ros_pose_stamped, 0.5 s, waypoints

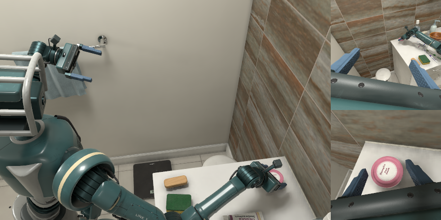R 559 -629 60, 70 -28 -65, -36 -93 1, 84. L 356 68 423, 49 -83 -26, -85 -39 -35, 110. Camera -91 -682 1002, 52 47 -71, 63 -78 -6
right_pose: {position: {x: 0.5586, y: -0.6288, z: 0.0596}, orientation: {x: 0.894, y: -0.165, z: 0.409, w: 0.082}}
right_gripper: {position: 0.0840}
left_pose: {position: {x: 0.3556, y: 0.0683, z: 0.4231}, orientation: {x: 0.606, y: -0.514, z: 0.573, w: 0.200}}
left_gripper: {position: 0.1100}

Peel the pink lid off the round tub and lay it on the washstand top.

right_pose: {position: {x: 0.5582, y: -0.6290, z: 0.0601}, orientation: {x: 0.894, y: -0.165, z: 0.409, w: 0.082}}
right_gripper: {position: 0.0590}
left_pose: {position: {x: 0.3555, y: 0.0682, z: 0.4231}, orientation: {x: 0.606, y: -0.514, z: 0.573, w: 0.200}}
